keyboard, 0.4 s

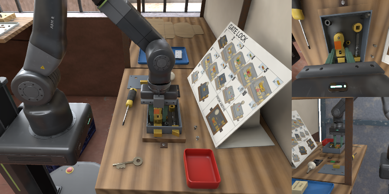R 35 488 537, 0 100 0, 100 0 -5, 31. Camera 537, -1 60 80, 100 1 0

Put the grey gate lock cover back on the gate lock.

> r10 z11
